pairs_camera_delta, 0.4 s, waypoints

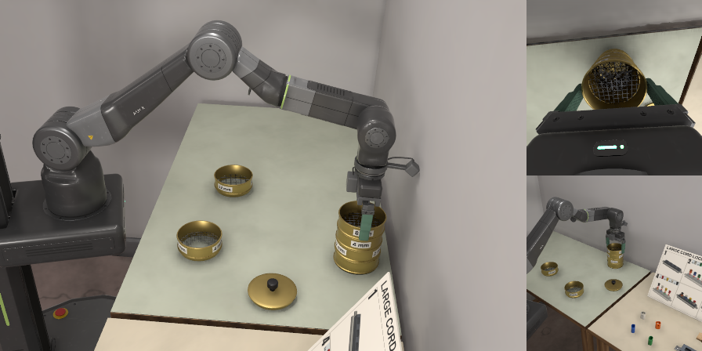R 222 96 1279, -3 85 53, -8 53 -84, 110. Base. Camera 878, 3 -84 -53

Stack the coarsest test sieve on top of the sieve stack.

position x=+0 y=-11 z=-7 rotation rx=+0.0 ry=-0.2 rz=-0.6 | base forward=+0 left=+0 turn_left=+0.0
